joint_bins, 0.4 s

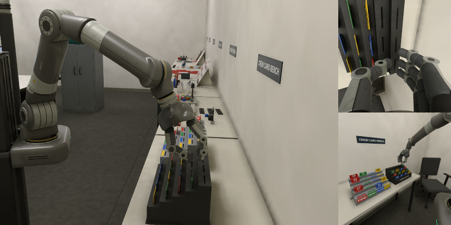R joints 57 22 15 94 -4 46 -42, 564 -435 198, 43 -15 -89, 84 -30 45, 12, tips 0 -19 176, 30 16 178, 0 17 178, -30 17 179. Torso joints 655. Base. Camera 248 -1273 567, 26 93 -26, 97 -26 2

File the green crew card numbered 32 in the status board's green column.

141 142 128 124 136 121 110 21 128 128 128 128 128 128 128 128 128 128 128 128 128 128 128 128
